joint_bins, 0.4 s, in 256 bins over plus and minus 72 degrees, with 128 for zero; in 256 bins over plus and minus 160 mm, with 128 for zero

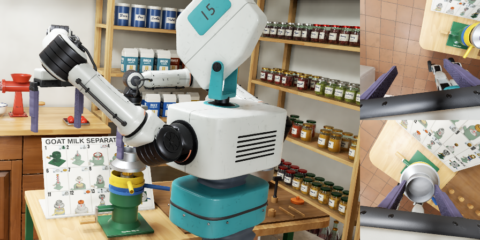R joints 112 8 -102 80 -67 86 57, 468 4 1073, 0 0 -100, 19 -98 0, 75. L joints -25 135 42 93 -49 94 -149, 426 310 1208, 0 0 -100, 0 -100 0, 128. Torso joints 407. Base. Camera -799 1010 1530, 70 -69 -20, -69 -72 8

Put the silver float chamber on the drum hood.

125 128 126 129 126 125 128 129 128 128 128 128 128 128 128 255 128 128 128 128
